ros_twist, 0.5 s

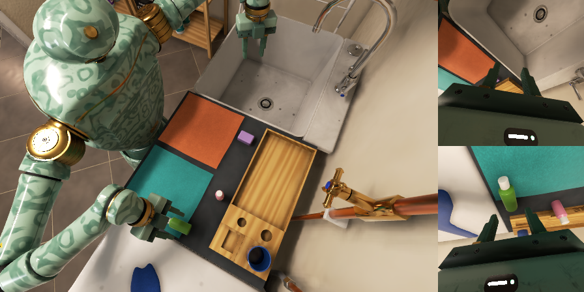R 467 -288 76, 49 2 -87, -5 100 -1, 58. L 454 298 189, 10 -15 -98, 82 57 0, 45. Base. Camera 603 -226 745, -18 30 -94, 90 44 -3

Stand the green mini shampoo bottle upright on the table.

right_twist: {linear: {x: -0.007, y: -0.002, z: -0.002}, angular: {x: -0.01, y: 0.01, z: 0.01}}
right_gripper: {position: 0.058}
left_twist: {linear: {x: 0.000, y: 0.000, z: 0.000}, angular: {x: 0.00, y: 0.00, z: 0.00}}
left_gripper: {position: 0.045}
cmd_vel: {linear: {x: 0.000, y: 0.000}, angular: {z: 0.000}}
